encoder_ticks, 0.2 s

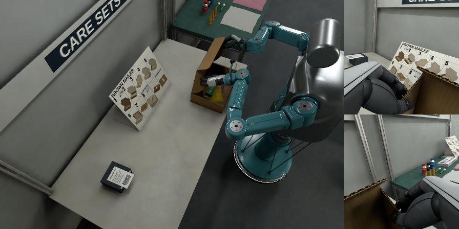R joints 80 34 -71 124 15 -111 144, 571 -145 240, 71 31 -63, 45 -89 6, 0, tips 20 40 124, 23 56 126, 6 51 125. L joints 82 39 -73 125 17 -104 144, 577 154 242, 70 -36 -62, -50 -86 -7, 0, tips 18 -38 124, 22 -55 126, 6 -51 124. Torso joints 258. Base. Camera 378 986 1228, 22 -48 -85, -90 -43 0
2959,2430,1240,3461,2216,790,3685,0,20,40,124,23,56,126,6,51,125,2985,2487,1214,3473,2245,870,3690,0,18,-38,124,22,-55,126,6,-51,124,258,0,0,2048

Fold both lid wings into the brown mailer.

2947,2425,1226,3481,2195,794,3696,0,19,62,115,20,38,119,4,41,119,2972,2479,1202,3491,2225,862,3702,0,19,-56,117,19,-39,119,5,-44,120,257,0,0,2048
